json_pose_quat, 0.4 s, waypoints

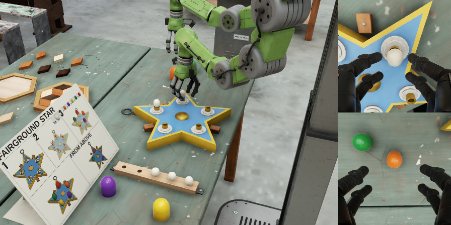R 559 -388 176, 0 0 -100, 0 100 0, 82, tips 18 -49 147, 18 49 147, -18 49 147, -18 -49 147. L 429 -128 89, 0 1 -100, -62 -79 0, 40, tips 18 28 147, 18 -28 147, -18 -27 146, -18 27 147. Base. Camera 30 1187 941, 28 -77 -57, -94 -34 0
{"right": {"position": [0.559, -0.388, 0.176], "rotation": [0.001, 0.000, -1.000, -0.001], "gripper": 0.082, "thumb": [0.018, -0.049, 0.147], "index": [0.018, 0.049, 0.147], "middle": [-0.018, 0.049, 0.147], "ring": [-0.018, -0.049, 0.147]}, "left": {"position": [0.429, -0.128, 0.089], "rotation": [0.002, -0.945, 0.326, 0.002], "gripper": 0.040, "thumb": [0.018, 0.028, 0.147], "index": [0.018, -0.028, 0.147], "middle": [-0.018, -0.027, 0.146], "ring": [-0.018, 0.027, 0.147]}, "base": [0.000, 0.000, 0.000]}

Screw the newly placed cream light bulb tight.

{"right": {"rotation": [0.001, 0.000, -1.000, 0.000], "index": [0.018, 0.050, 0.147], "middle": [-0.018, 0.050, 0.147], "ring": [-0.018, -0.050, 0.147]}, "left": {"position": [0.425, -0.140, 0.089], "rotation": [0.001, -1.000, -0.019, 0.003], "thumb": [0.018, 0.029, 0.147], "ring": [-0.018, 0.028, 0.146]}}
